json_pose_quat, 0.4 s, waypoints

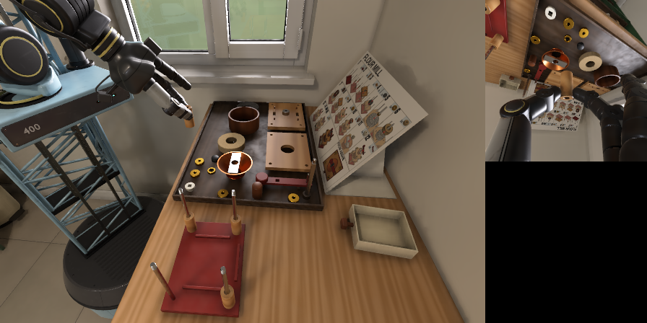R 488 183 1091, 32 48 -82, -83 56 1, 17, tips 0 -20 176, 30 98 176, 0 20 178, -30 98 176. Camera 912 -141 1364, -46 60 -66, 81 59 -3
{"arm": {"position": [0.488, 0.183, 1.091], "rotation": [0.264, -0.445, 0.844, 0.144], "gripper": 0.017, "thumb": [0.000, -0.020, 0.176], "index": [0.030, 0.098, 0.176], "middle": [0.000, 0.020, 0.178], "ring": [-0.030, 0.098, 0.176]}}

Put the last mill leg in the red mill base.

{"arm": {"position": [0.573, 0.057, 1.102], "rotation": [0.291, -0.235, 0.925, 0.075], "gripper": 0.002, "thumb": [0.000, -0.010, 0.171], "middle": [0.000, 0.002, 0.171]}}
